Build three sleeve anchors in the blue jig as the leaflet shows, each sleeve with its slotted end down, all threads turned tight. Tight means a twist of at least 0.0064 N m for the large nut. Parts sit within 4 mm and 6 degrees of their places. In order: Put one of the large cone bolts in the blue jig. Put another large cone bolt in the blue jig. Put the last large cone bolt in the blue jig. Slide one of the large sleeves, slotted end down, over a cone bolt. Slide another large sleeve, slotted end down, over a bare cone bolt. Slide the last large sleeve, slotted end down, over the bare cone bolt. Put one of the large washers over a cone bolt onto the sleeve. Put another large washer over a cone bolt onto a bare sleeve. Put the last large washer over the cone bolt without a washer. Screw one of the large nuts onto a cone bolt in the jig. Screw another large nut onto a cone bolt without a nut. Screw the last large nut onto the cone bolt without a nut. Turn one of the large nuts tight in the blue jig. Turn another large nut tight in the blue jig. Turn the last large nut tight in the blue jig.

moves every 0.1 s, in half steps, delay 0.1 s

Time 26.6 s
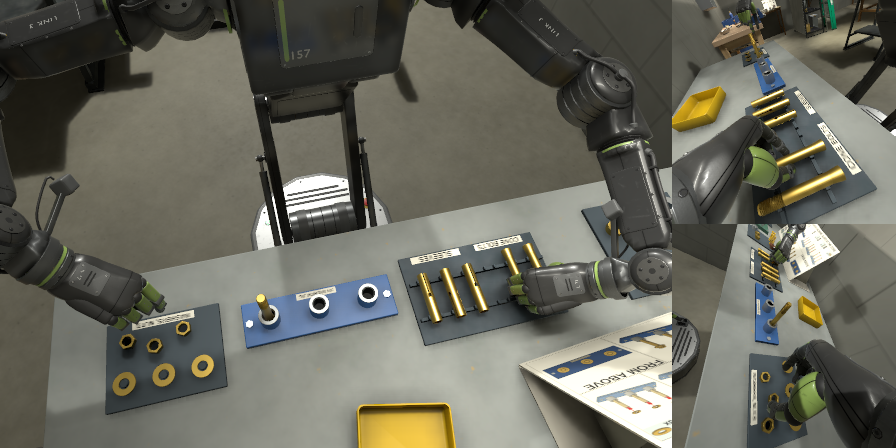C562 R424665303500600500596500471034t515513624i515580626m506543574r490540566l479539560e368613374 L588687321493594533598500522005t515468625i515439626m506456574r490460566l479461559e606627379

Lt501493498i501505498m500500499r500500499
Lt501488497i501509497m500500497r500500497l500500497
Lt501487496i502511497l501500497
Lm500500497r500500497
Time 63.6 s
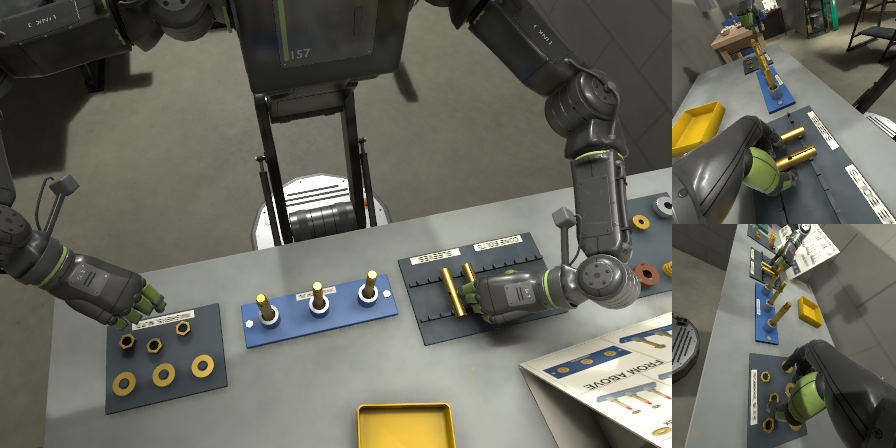C562 R424665303500600500596500471034t515513624i515580626m506543574r490540566l479539560e367612374 L567686317493594533598500522019t515477625i515430625m507456574r490460566l479461559e602631376

hold
hold
Lt500494500i500505500
hold
Lt500494500i500505500
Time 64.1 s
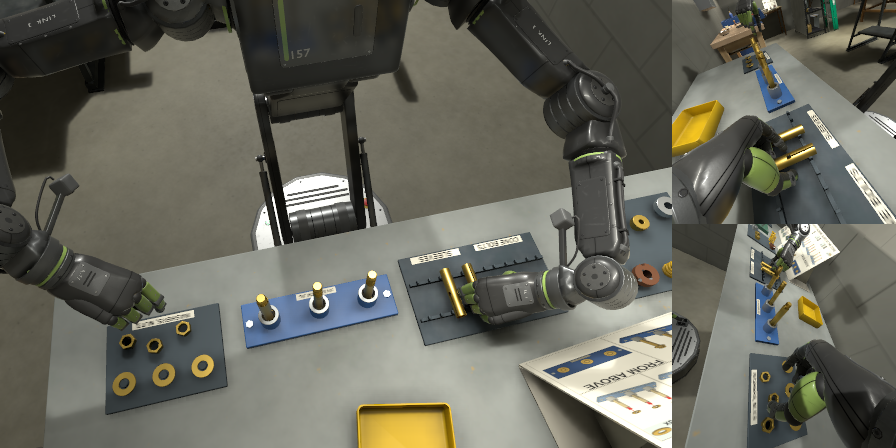C562 R424665303500600500596500471034t515513624i515580626m506543574r490540566l479539560e367612374 L567687317493594533598500522017t515476625i515431625m507456574r490460566l479461559e602631376

Lt500495500i501505500
Lt500495500i501505500
Lt500495500i501505500
Lt500498499i500502499
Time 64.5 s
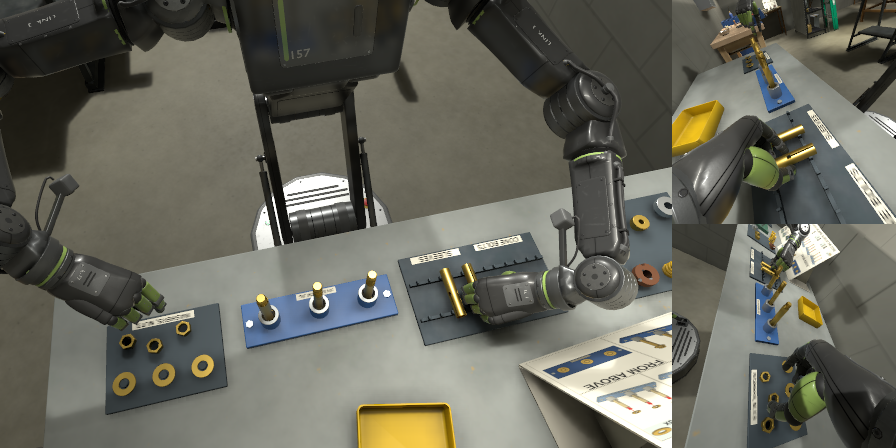C562 R424665303500600500596500471034t515513624i515580626m506543574r490540566l479539560e367612374 L567687317493594533598500522007t515469625i516437626m507456574r490460566l479461559e602631376

Lt500494498i500506498m500500499r500500499l500500499
Lt501489497i501510497m500500497r500500497l500500497
Lt501488496i502511496l501500497
Lt501488496i502511496m500500497r500500497
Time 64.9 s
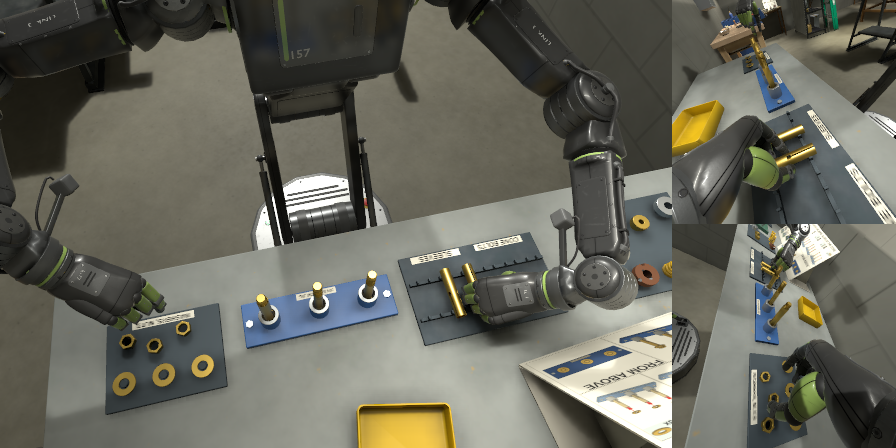C562 R424665303500600500596500471034t515513624i515580626m506543574r490540566l479539560e367612374 L567687317493594533598500522005t515468625i515438625m507456572r490460564l479461558e602631376

Li502511497m500500497r500500497l501499498
Lm500500497l501500498
Lm500500497r500500497l500500498
Lt501489497m500500497l500500498
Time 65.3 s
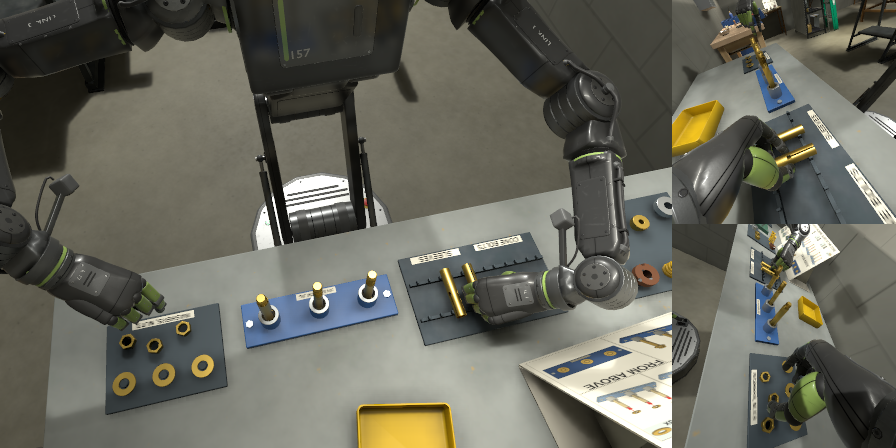C562 R424665303500600500596500471034t515513624i515580626m506543574r490540566l479539560e367612374 L567687317493594533598500522005t515467624i516438625m507456569r490460561l479460555e602631376

L502492501m500500497r500499497l500500498
L503482502
L501462503496500499500m500500497r500499498l500499498
L499440504488500497500
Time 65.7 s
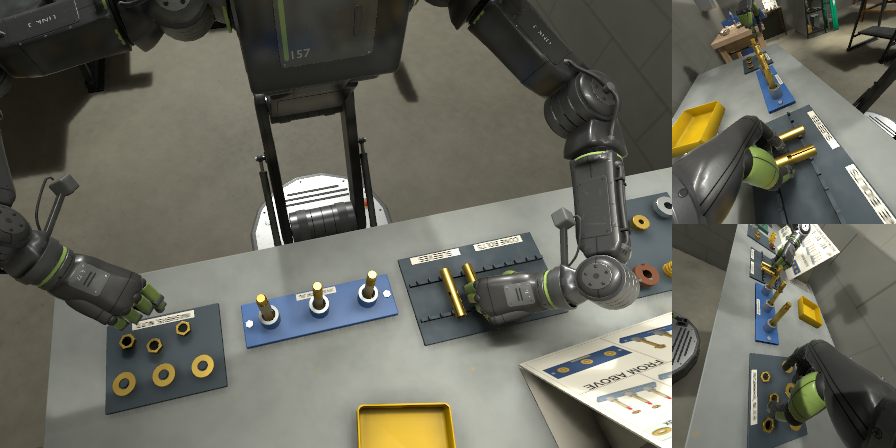C562 R424665303500600500596500471034t515513624i515580626m506543574r490540566l479539560e367612374 L567685317493594533598500522005t515467624i516438625m507456565r490459558l479461553e602631376

L492426504481500497500
L478426507474498495500m500499499r500499499l500499499e534468528
L464436510471498493500e532470528
L454442510468498491500
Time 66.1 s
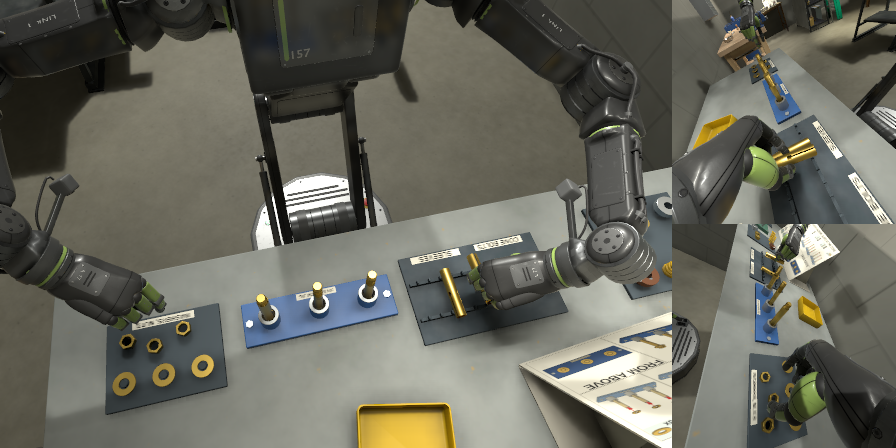C562 R424665303500600500596500471034t515513624i515580626m506543574r490540566l479539560e367611374 L565672317496598520597499523005t515467624i516438625m507456563r490459556l478459551e609625382

L449448512467498492500t502488497r499499500l500499500
L447450510464498493500
L446452512464498493500
L445452511465500491500
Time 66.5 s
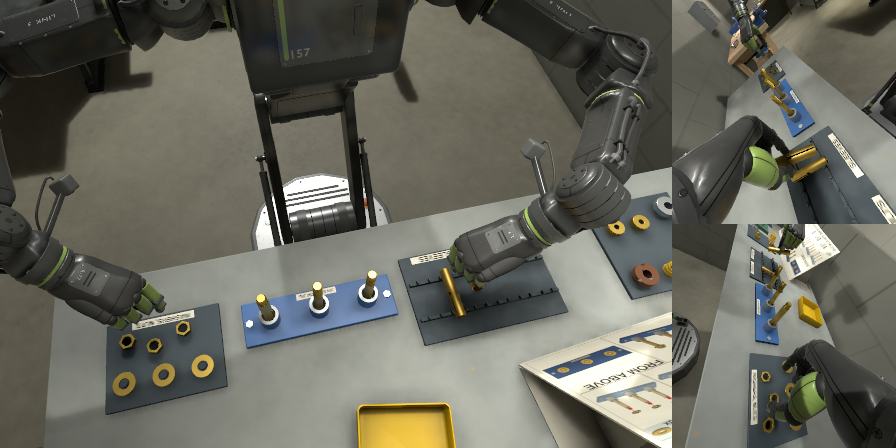C562 R424665303500600500596500471034t515513624i515580626m506543574r490540566l479539560e367612374 L554661318503600495597498524005t515467624i516438625m507455562r490458556l478458551e614621387

L445452511463500490500
L443452510462498492500
L441458509465498491500
L441464506465498491500
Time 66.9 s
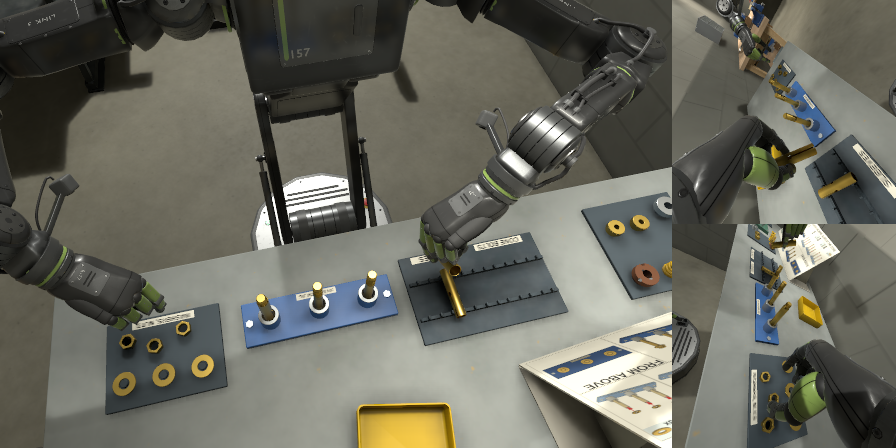C562 R424665303500600500596500471034t515513624i515580626m506543574r490540566l479539560e368612374 L542650318510594469597498526005t515467625i516438625m507455562r490457556l478458551e615618388

L437472504465498491500e481492468
L435478500465498491500
L432486498463500490500
L431494492462500492500
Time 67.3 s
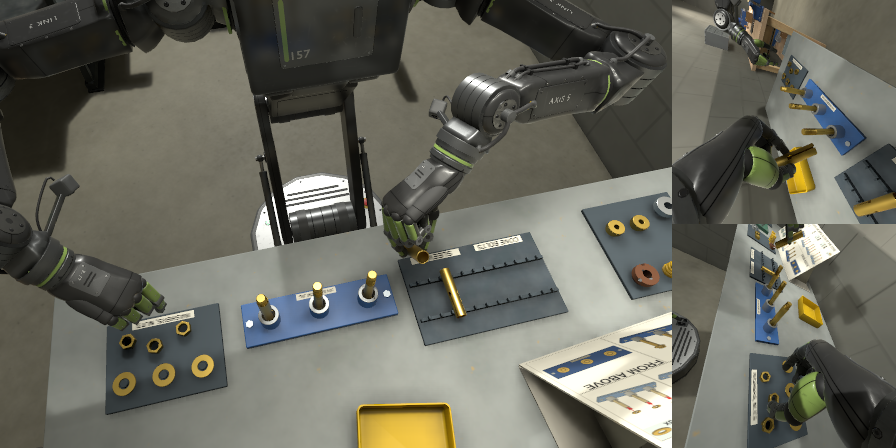C562 R424665303500600500596500471034t515513624i515580626m506543574r490540566l479539560e368612374 L529644318518582446596498528005t515467625i516438625m507455562r490457556l478458551e610616381

L430504489462498492500
L430504489463498490500
L429502491463498490500
L429500491463498490500
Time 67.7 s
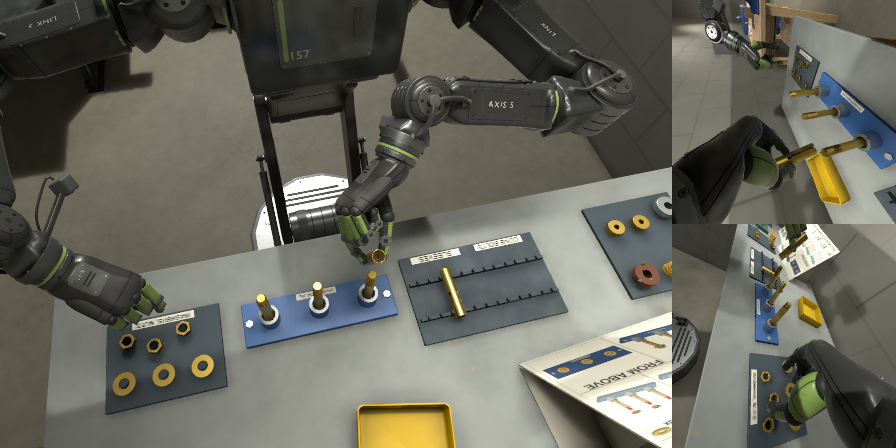C562 R424665303500600500596500471034t515513624i515580626m506543574r490540566l479539560e368612374 L513643314524563426596498529005t515467625i516438625m507455562r490457556l478458551e598622370

L432502490465498491500
L435504490465498491500
L451510491471500493500
L473520497483500496500
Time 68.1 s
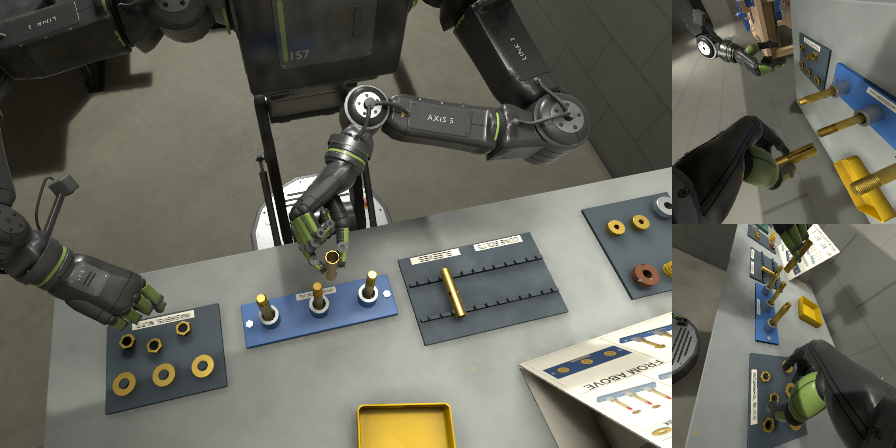C562 R424665303500600500596500471034t515513624i515580626m506543574r490540566l479539560e368612374 L498644311529541413595499531005t516467625i516438625m507455562r490457556l478458551e582630361

L493518500
L501508503
hold
hold
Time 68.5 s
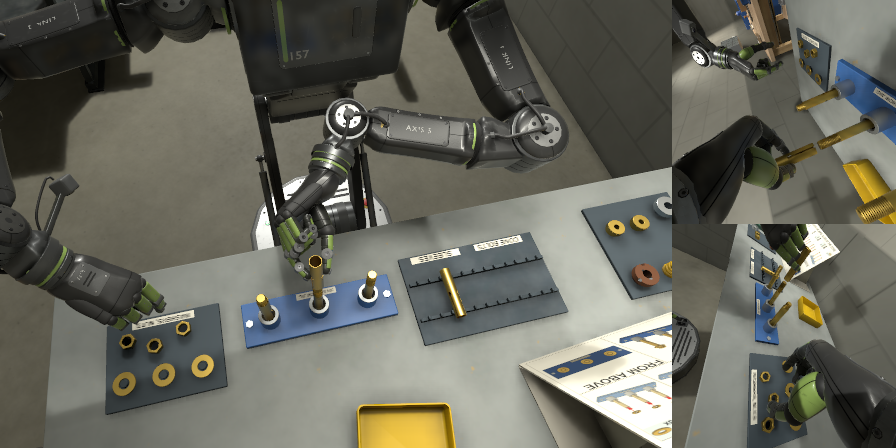C562 R424665303500600500596500471034t515513624i515580626m506543574r490540566l479539560e368612374 L494647310530534411595500531005t516467625i516438625m507455562r490457556l478458551e578634361

hold
L501502503
L501504503
L502506501
L503508502
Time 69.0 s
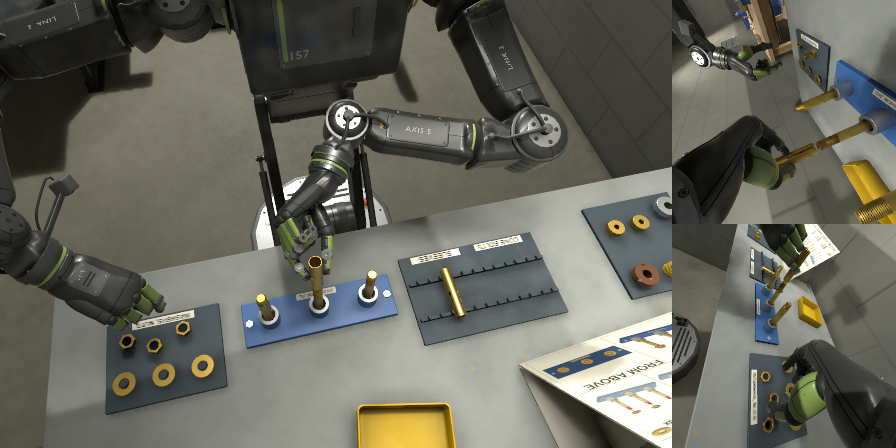C562 R424665303500600500596500471034t515513624i515580626m506543574r490540566l479539560e368612374 L494647310529534411595500531005t516467625i516438625m507455562r490457556l478458551e578634361

L502510504
L502510504
L502506504e500498500
hold
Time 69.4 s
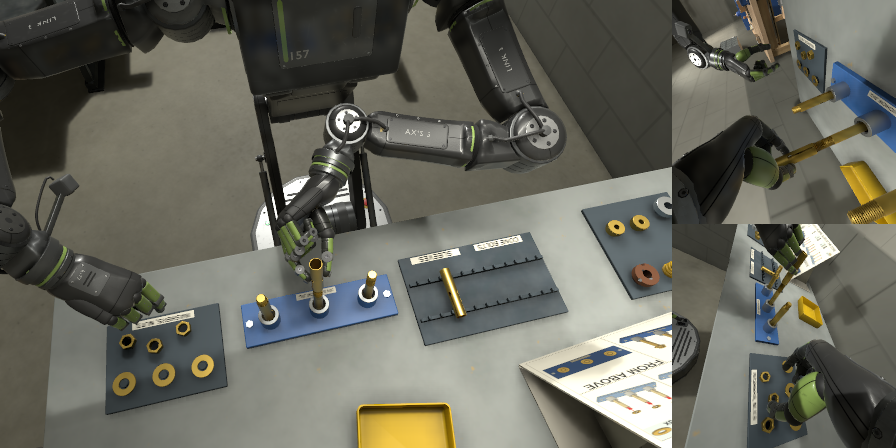C562 R424665303500600500596500471034t515513624i515580626m506543574r490540566l479539560e368612374 L494650310529534411595500531005t516467625i516438625m507455562r490457556l478458551e579636362

hold
hold
L501516503
L499534502
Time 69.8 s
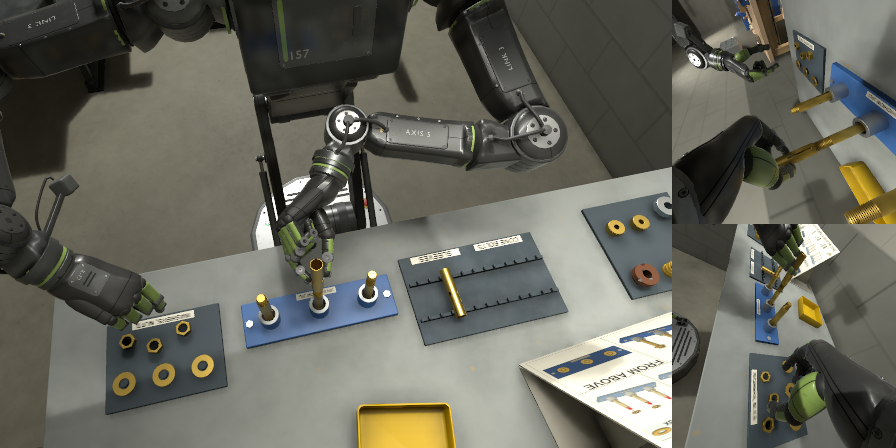C562 R424665303500600500596500471034t515513624i515580626m506543574r490540566l479539560e368612374 L494650310529534411595500531005t516467625i516438625m507455562r490457556l478458551e579635362

L499544502
L501546503
L502550504
L502554504e500524514
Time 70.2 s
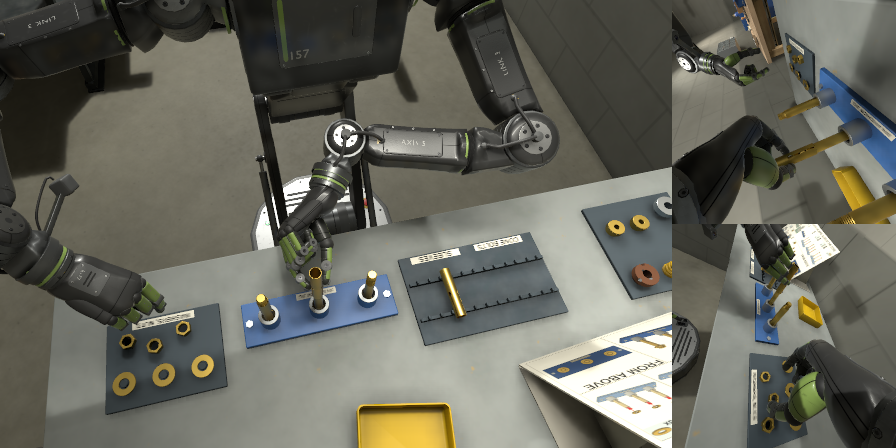C562 R424665303500600500596500471034t515513624i515580626m506543574r490540566l479539560e368612374 L494659310530534411595500531005t516467625i516438625m507455562r490457556l478458551e578640364

L502556504e498522513
L502554504
L502542504
L502524501
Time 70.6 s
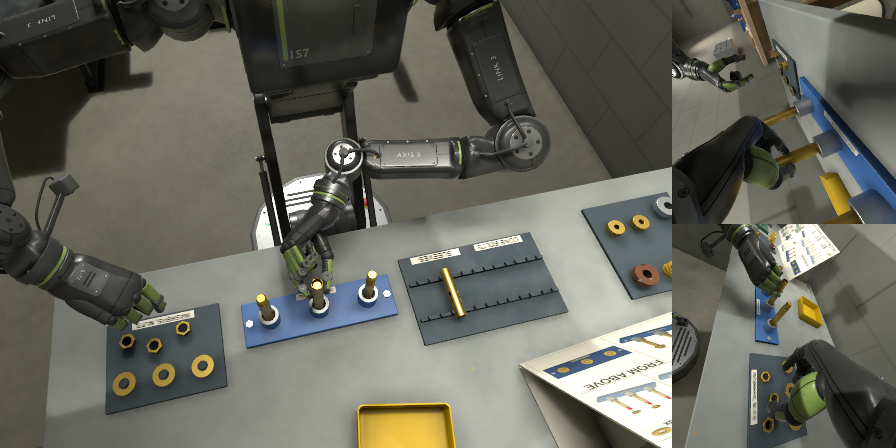C562 R424665303500600500596500471034t515513624i515580626m506543574r490540566l479539560e368612374 L494672311530534411595500531005t516467625i516438625m507455562r490457556l478458551e578646367

L502512501
hold
hold
hold
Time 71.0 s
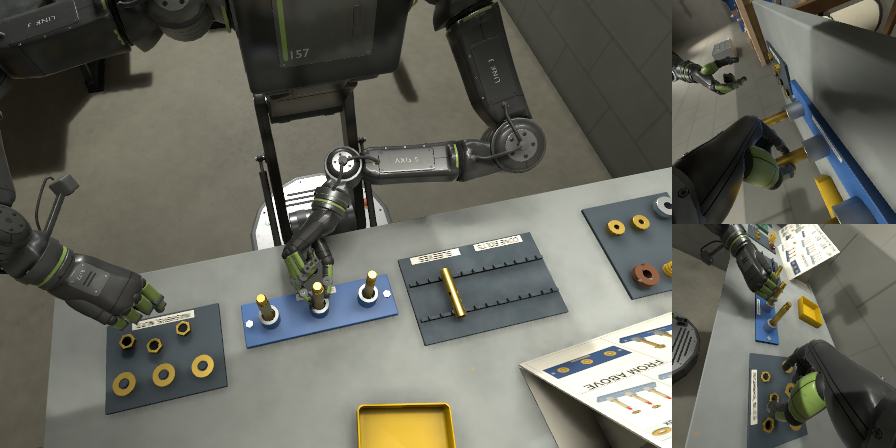C562 R424665303500600500596500471034t515513624i515580626m506543574r490540566l479539560e368612374 L494675310529534411595500531005t516467625i516438625m507455562r490457556l478458551e578648369

Lt500494498i500506498
L501496503t499500500i500501500
Lt500502500i500498500
Lt500504500i500496500
L501498503t500509500i500491500m500500502r500501502l500501501
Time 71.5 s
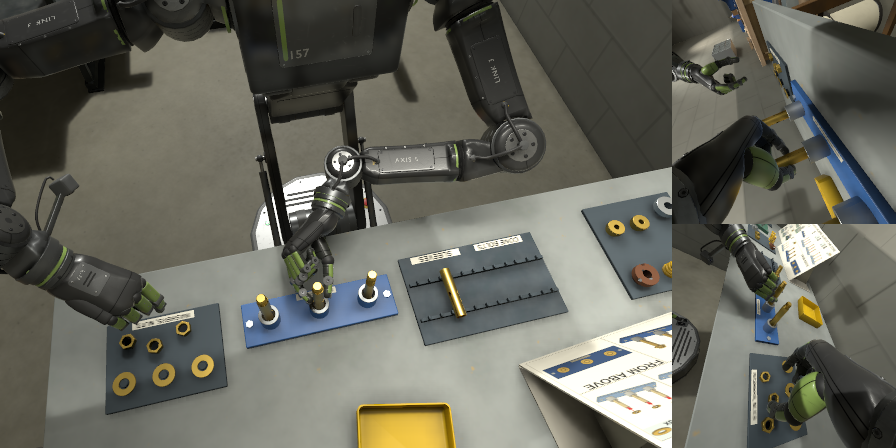C562 R424665303500600500596500471034t515513624i515580626m506543574r490540566l479539560e368612374 L494675311529534411595500531008t515469625i516437626m507455562r490457556l478458551e578648369

Li500493500m500501507r500501504l501503503
Lt500505500i500496500m499501508l501503504
Lm499501507r500501506l501501505
Lm500500505
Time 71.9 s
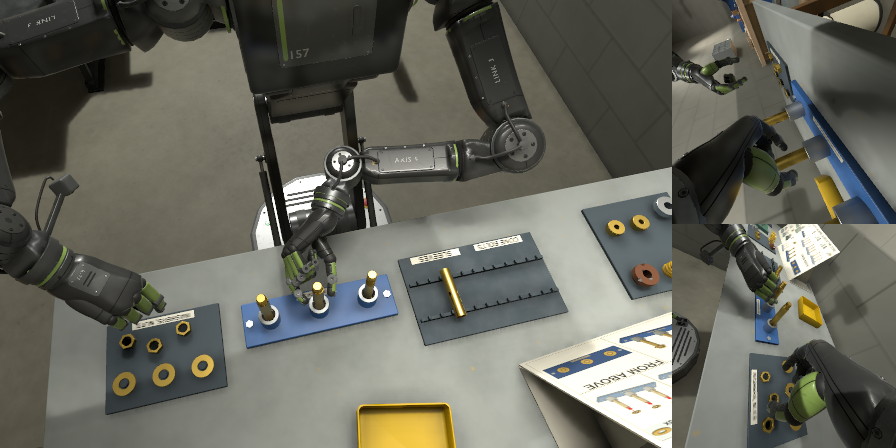C562 R424665303500600500596500471034t515513624i515580626m506543574r490540566l479539560e368612374 L494675311529534411595500531019t515477625i516429626m506456570r490459560l478461554e578648368

Lm500500502r500501505l501501503
L500496507m500500502r500500502l500500502
L498492518r500500502l500500502
L500484532
